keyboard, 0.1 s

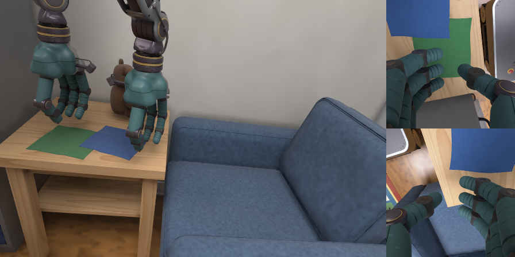R -100 427 675, 0 100 -1, 20 1 98, 35, tips 0 -33 231, 37 30 234, 0 30 234, -37 30 234. L -378 402 731, 0 100 0, -20 0 -98, 29, tips 0 30 229, 37 -27 233, 0 -27 233, -37 -27 233. Camera 1128, 7 47 88, 99 -15 0

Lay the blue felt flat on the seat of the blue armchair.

R> a9 f4 w11 z5 thumb 0 2 0 L> f4 z12
